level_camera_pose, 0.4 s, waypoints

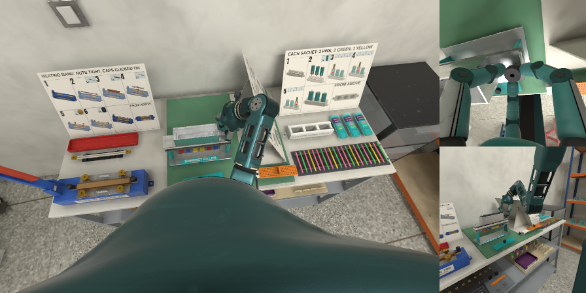R 31 659 413, -16 99 5, 78 16 -61, 22, tips 0 -21 151, 18 10 151, -15 9 151. Base. Head -7 62. Camera 823, 0 88 47, 100 0 0
R508665353484599505578516439022t500500500i500500500m500500500 B500500500 E500500

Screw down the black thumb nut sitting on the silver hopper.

R508665353484598507573516433002t500522489i473484482m527484481
